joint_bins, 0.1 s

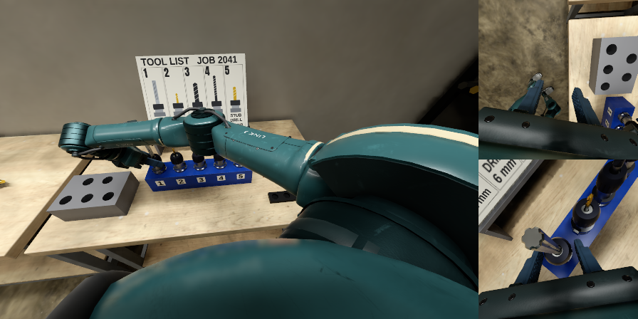R joints 80 -5 -87 47 -128 107 125, 580 -75 933, 13 -56 -82, -97 -23 0, 54. L joints 86 48 -70 92 -92 107 -97, 493 266 1052, 0 0 -100, 64 -77 0, 50. Torso joints 407. Base. Head -40 46. Camera 91 -52 1336, 53 -45 -72, -64 -76 0

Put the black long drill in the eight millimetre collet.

129 127 128 128 129 129 128 125 128 128 128 128 128 128 128 116 128 128 128 128 128 128
